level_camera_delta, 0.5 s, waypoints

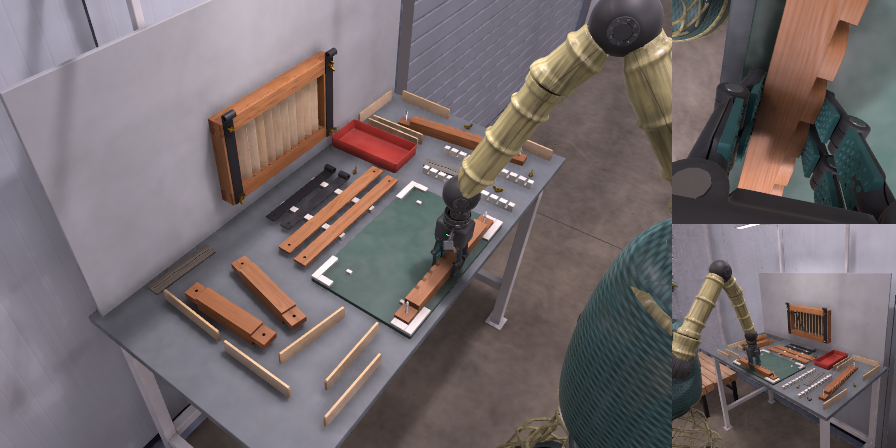R 284 1100 1015, 0 100 1, -79 0 61, 40. Base. Camera 1127, 0 69 72, 100 0 0

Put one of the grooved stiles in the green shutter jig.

R500500500500500500514 B500500500
